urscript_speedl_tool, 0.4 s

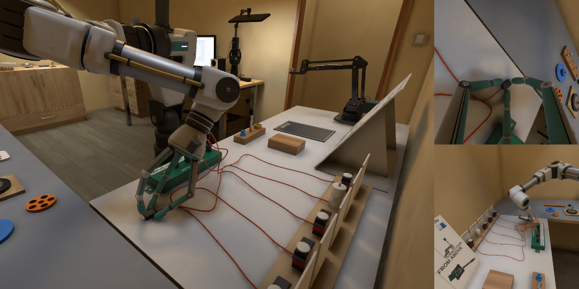R -139 342 412, -46 80 -39, -86 -30 42, 25, tips 0 -17 199, 17 10 199, -16 11 199. Camera 358, 1 40 91, 100 -1 0

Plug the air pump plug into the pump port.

speedl(in_tool([0.000, 0.000, 0.000, 0.00, 0.00, 0.00]), a=5)
rq_move(228)
set_thumb([0.000, 0.010, -0.001])
set_index([-0.010, -0.005, 0.000])
set_middle([0.008, -0.005, 0.001])
